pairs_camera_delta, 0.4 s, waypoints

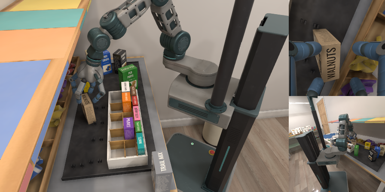R -259 -5 895, -34 79 50, -91 -42 5, 75, tips 0 -47 157, 47 0 157, 0 47 157, -48 0 157. Base. Camera 704, -1 -79 -62

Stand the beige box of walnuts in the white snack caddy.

position x=+0 y=+34 z=+27 rotation rx=+1.8 ry=+8.2 rz=-10.4 grip=+1 thumb thumb_x=+0 thumb_y=+0 thumb_z=+0 index index_x=+0 index_y=+0 index_z=+0 middle middle_x=+0 middle_y=+0 middle_z=+0 ring ring_x=+0 ring_y=+0 ring_z=+0 | base forward=+0 left=+0 turn_left=+0.0
